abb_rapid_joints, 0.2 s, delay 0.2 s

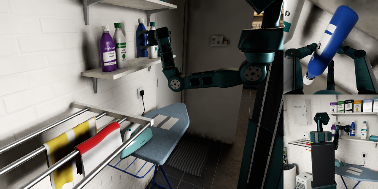R joints 44 70 97 -56 -90 -85, 441 -529 1484, 50 -85 -16, 86 50 0, 51, tips 0 -48 153, 23 13 150, -23 13 150. Torso joints 722. Camera 736 624 1533, -23 -92 -33, -97 25 -4
MoveAbsJ [44.0,70.3,97.0,-55.6,-89.8,-85.4], vmax, fine, tool0;
g_MoveTo 51.1;
Set_thumb [0.0,-48.5,152.5];
Set_index [23.1,13.3,149.7];
Set_middle [-22.9,13.2,150.2];
Set_torso [722.3];

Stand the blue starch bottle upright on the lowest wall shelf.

MoveAbsJ [44.0,69.3,96.4,-55.6,-88.6,-83.9], vmax, fine, tool0;
g_MoveTo 35.7;
Set_thumb [0.0,-21.6,146.5];
Set_index [20.5,0.3,146.7];
Set_middle [-21.9,1.2,147.2];
